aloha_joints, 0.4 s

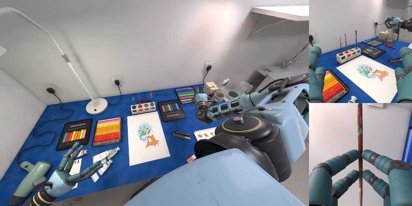R joints 43 97 -102 116 -42 -81 -45, 385 -584 261, 75 -66 0, -10 -12 -99, 2, tips 19 -9 131, 19 10 131, -19 10 131, -19 -9 131. L joints -27 50 -8 120 142 -41 -17, 366 117 258, 38 -93 0, -93 -38 0, 112, tips 19 66 131, 19 -66 131, -19 -66 131, -19 66 131. Torso joints 763. Base. Head -34 49. Camera 116 -45 720, 54 -37 -75, -56 -83 0
[-0.468, 0.879, -0.146, 2.087, 2.471, -0.718, -0.297, 1.00, 0.019, 0.066, 0.131, 0.019, -0.066, 0.131, -0.019, -0.066, 0.131, -0.019, 0.066, 0.131, 0.755, 1.691, -1.773, 2.026, -0.725, -1.418, -0.789, 0.02, 0.019, -0.009, 0.131, 0.019, 0.010, 0.131, -0.019, 0.010, 0.131, -0.019, -0.009, 0.131, 0.763, 0.000, 0.000, 0.000, -0.599, 0.852]

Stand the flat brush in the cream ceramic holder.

[-0.468, 0.879, -0.146, 2.087, 2.471, -0.718, -0.297, 1.00, 0.019, 0.066, 0.131, 0.019, -0.066, 0.131, -0.019, -0.066, 0.131, -0.019, 0.066, 0.131, 0.749, 1.663, -1.753, 2.071, -0.720, -1.447, -1.002, 0.00, 0.019, -0.006, 0.130, 0.019, 0.004, 0.129, -0.019, 0.004, 0.129, -0.019, -0.003, 0.129, 0.763, 0.000, 0.000, 0.000, -0.598, 0.852]
